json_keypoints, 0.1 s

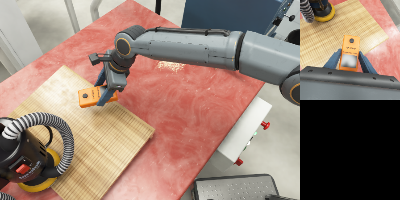R 424 743 1039, -1 46 -89, 99 15 7, 66. Camera -42 619 1732, 53 -7 -85, -8 -100 3
{"arm": {"points": [425.0, 688.0, 1145.4, 381.8, 736.8, 1035.9, 466.3, 749.3, 1041.6]}}

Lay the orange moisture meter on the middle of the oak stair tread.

{"arm": {"points": [418.3, 707.1, 1143.2, 377.1, 754.2, 1034.0, 450.9, 769.7, 1039.0]}}
